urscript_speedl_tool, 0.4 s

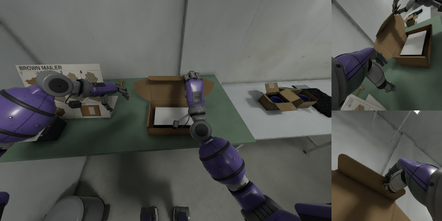R 86 279 401, -9 18 98, -2 -98 18, 1, tips 15 38 123, 21 54 125, 4 54 124, -13 54 121. L -218 375 352, 12 99 12, -70 17 -70, 73, tips 15 -3 124, 21 -91 125, 4 -91 125, -12 -91 122. Base. Head 0 51. Camera 1371, 0 77 63, 100 0 0

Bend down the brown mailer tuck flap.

speedl(in_tool([0.002, 0.001, -0.001, 0.00, 0.00, 0.00]), a=5) # right
rq_move(190) # right
set_thumb([0.000, -0.027, 0.002]) # right
set_index([-0.002, 0.039, 0.001]) # right
set_middle([-0.001, 0.032, 0.003]) # right
set_ring([0.003, 0.022, 0.000]) # right
speedl(in_tool([0.000, 0.000, 0.000, 0.00, 0.00, 0.00]), a=5) # left
rq_move(60) # left
set_thumb([0.000, 0.000, 0.000]) # left
set_index([0.000, 0.000, 0.000]) # left
set_middle([0.000, 0.000, 0.000]) # left
set_ring([0.000, 0.000, 0.000]) # left
set_base([0.000, 0.000, 0.000])
set_head([0.00, 0.00])
